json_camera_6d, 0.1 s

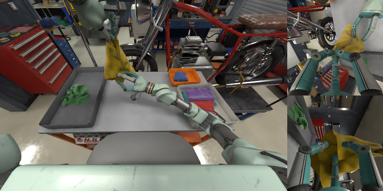R -122 -97 506, -93 -36 11, 29 -86 -42, 41, tips 0 -29 147, 25 14 146, -25 14 147. L -124 -232 365, 15 0 99, 32 95 -5, 3, tips 0 9 147, 6 -7 146, -10 -5 147. Base. Head 0 52. Camera 1486, 0 -61 -79
{"right": {"position": [-0.122, -0.097, 0.506], "rotation": [-0.249, 0.360, -0.899, 0.285, -0.860, -0.423], "gripper": 0.041, "thumb": [0.000, -0.029, 0.147], "index": [0.025, 0.014, 0.146], "middle": [-0.025, 0.014, 0.147]}, "left": {"position": [-0.124, -0.232, 0.365], "rotation": [0.936, -0.323, -0.141, 0.319, 0.946, -0.053], "gripper": 0.003, "thumb": [0.000, 0.009, 0.147], "index": [0.006, -0.007, 0.146], "middle": [-0.010, -0.005, 0.147]}, "base": [0.000, 0.000, 0.000], "head": [0.000, 0.907]}

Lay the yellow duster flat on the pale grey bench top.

{"right": {"position": [-0.122, -0.105, 0.493], "rotation": [-0.248, 0.359, -0.900, 0.286, -0.860, -0.422], "gripper": 0.041, "thumb": [0.000, -0.029, 0.147], "index": [0.025, 0.015, 0.146], "middle": [-0.024, 0.014, 0.147]}, "left": {"position": [-0.124, -0.232, 0.365], "rotation": [0.936, -0.322, -0.141, 0.318, 0.947, -0.053], "gripper": 0.000, "thumb": [0.000, 0.004, 0.145], "index": [0.003, -0.002, 0.145], "middle": [-0.004, -0.003, 0.144]}, "base": [0.000, 0.000, 0.000], "head": [-0.001, 0.907]}
